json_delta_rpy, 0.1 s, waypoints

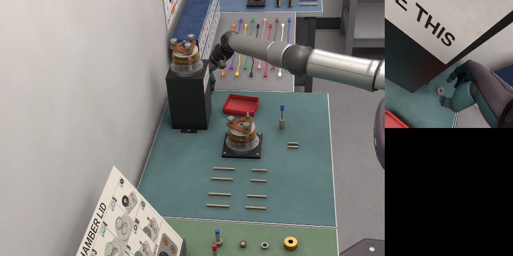R 764 -314 44, 0 0 -100, 99 11 0, 21, tips 15 22 124, 15 72 126, 6 43 74, -10 40 66, -21 39 59. Base. Camera 308 1378 1180, 23 -77 -60, -97 -23 -8

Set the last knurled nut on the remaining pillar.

{"arm": {"position": {"x": -0.2, "y": 0.0, "z": -14.6}, "grip": 0.20, "thumb": {"thumb_x": 0.0, "thumb_y": 1.0, "thumb_z": 0.0}, "index": {"index_x": 0.0, "index_y": -1.1, "index_z": 0.0}, "middle": {"middle_x": 0.0, "middle_y": 0.1, "middle_z": -0.6}, "little": {"little_x": 0.2, "little_y": 0.0, "little_z": 0.1}}, "base": {"forward": -0.1, "left": 0.0, "turn_left": 0.0}}
